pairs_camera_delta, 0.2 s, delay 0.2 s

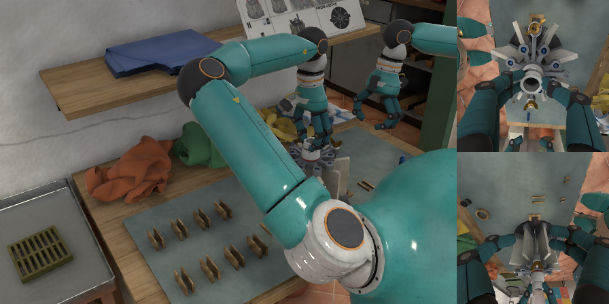R 372 -71 1116, -16 90 41, 51 43 -74, 48, tips 0 -34 129, 12 32 130, -12 31 130. L 195 -26 1016, 9 86 50, -50 -39 77, 23, tips 0 20 144, 12 -20 147, -12 -22 147. Base. Camera 753, -6 -85 -53

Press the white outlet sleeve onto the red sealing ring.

R: position x=+0 y=+0 z=+0 grip=+1 thumb thumb_x=+0 thumb_y=-1 thumb_z=+0 index index_x=+0 index_y=+0 index_z=+0 middle middle_x=+0 middle_y=+0 middle_z=+0 | L: position x=+0 y=+0 z=+1 rotation rx=+0.1 ry=+0.0 rz=+0.1 grip=+16 thumb thumb_x=+0 thumb_y=+10 thumb_z=+0 index index_x=+0 index_y=-9 index_z=+0 middle middle_x=+0 middle_y=-10 middle_z=+0
